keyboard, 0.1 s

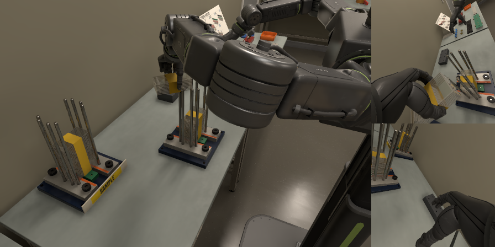R 172 445 1067, 0 100 0, -100 0 2, 77, tips 13 -6 105, 20 84 105, 6 83 105, -9 34 55, -18 33 50. L -26 350 662, 0 100 0, 30 0 -95, 50, tips 13 -9 105, 20 -71 105, 5 -71 105, -9 -36 47, -18 -35 43. Base. Camera 691, 0 61 79, 100 -1 0

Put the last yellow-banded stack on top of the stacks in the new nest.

R> x1 L> d5 r1 w9 q3 x15
